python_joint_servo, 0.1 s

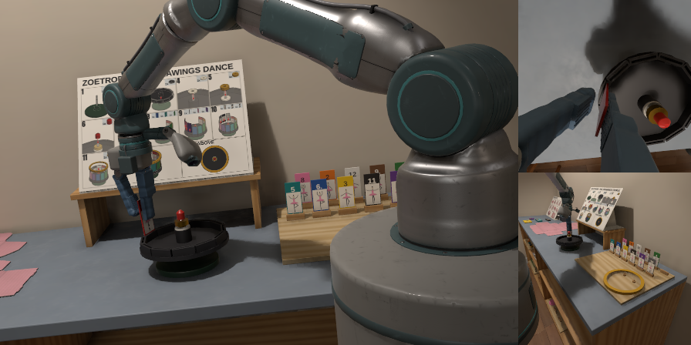R joints -47 60 61 0 58 -110, 518 522 857, 0 -1 -100, -38 -92 1, 15. Torso joints 179. Base. Camera -696 223 1213, 97 4 -23, 1 -99 -11
arm.servo_j([-0.821, 1.053, 1.072, -0.006, 1.017, -1.927])
arm.gripper.move(0.015)
torso.move(0.179)
base.move(0.000, 0.000, 0.000)

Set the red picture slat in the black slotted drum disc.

arm.servo_j([-0.821, 1.028, 1.083, -0.006, 1.030, -1.927])
